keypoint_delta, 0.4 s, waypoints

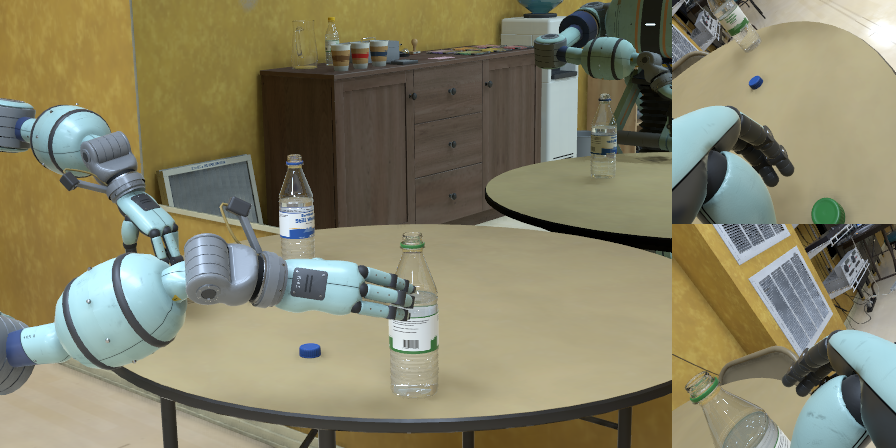R 30 391 1332, 48 40 78, 86 -4 -51, 88, tips 15 -4 124, 21 98 126, 4 98 125, -12 99 122. L -312 479 1737, 0 100 0, -78 0 62, 50, tips 15 -14 124, 24 -79 125, 6 -79 125, -10 -40 66. Camera 1294, -1 22 97, 100 3 0

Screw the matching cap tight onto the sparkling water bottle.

R507499491517494498502502491t500500500i500499500m500500500r500500500 L501499500503500497496500503t500500500i500500500m501500500r500501500
